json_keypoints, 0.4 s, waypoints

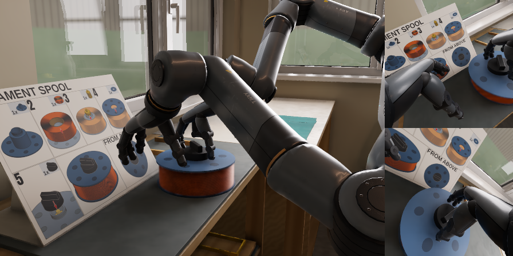R 546 62 95, 0 -1 -100, 95 -30 0, 83, tips 17 -3 124, 28 97 125, 6 96 125, -13 40 67. L 556 241 132, -5 -30 -95, -99 17 0, 96, tips 17 13 122, 29 -106 123, 6 -107 125, -18 -107 121. Camera 212 872 361, 38 -90 -23, -92 -39 -1
{"right": {"points": [546.1, 62.4, 214.5, 496.6, 77.1, 94.6, 595.0, 46.3, 94.5], "thumb": [16.7, -3.2, 123.9], "index": [28.1, 96.5, 124.6], "middle": [5.6, 96.4, 125.0], "ring": [-13.1, 39.9, 66.5]}, "left": {"points": [562.1, 277.3, 245.9, 498.5, 250.8, 131.8, 612.8, 230.9, 131.7], "thumb": [16.5, 12.7, 121.6], "index": [29.1, -106.3, 123.4], "middle": [5.6, -107.0, 124.8], "ring": [-18.0, -107.0, 121.4]}}

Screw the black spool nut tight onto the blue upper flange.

{"right": {"points": [547.6, 63.5, 214.3, 496.7, 53.8, 94.3, 598.3, 73.0, 94.2], "thumb": [16.5, -3.6, 123.8], "index": [27.9, 96.7, 124.5], "middle": [5.6, 96.6, 125.0], "ring": [-13.3, 39.9, 66.3]}, "left": {"points": [562.1, 277.3, 246.0, 498.5, 250.9, 131.9, 612.8, 230.9, 131.8], "thumb": [16.6, 12.5, 121.6], "index": [28.8, -105.8, 123.3], "middle": [5.6, -106.5, 124.2], "ring": [-18.0, -106.2, 121.2]}}
